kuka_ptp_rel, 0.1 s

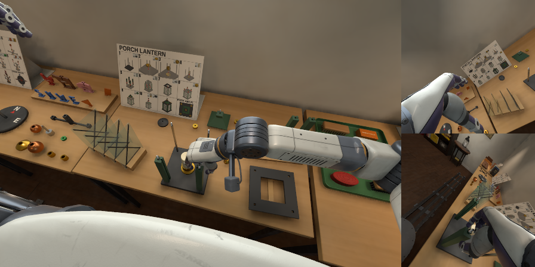R joints 65 26 -88 123 62 -56 9, 332 72 950, -1 3 -100, 4 100 3, 22, tips 15 21 124, 15 73 126, 6 44 70, -10 41 62, -22 40 55. L joints -3 79 58 114 89 -109 15, 358 485 1269, 0 0 -100, -100 0 0, 96, tips 15 12 123, 21 -106 124, 4 -106 125, -13 -107 122, -28 -104 102. Torso joints 753. Base. Head 14 55. Camera 120 17 1453, 56 14 -82, 24 -97 0

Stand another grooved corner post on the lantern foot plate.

R: PTP_REL {A1 0.04, A2 0.01, A3 0.04, A4 0.06, A5 0.03, A6 -0.05, A7 0.04}
R: GRIP(21.9)
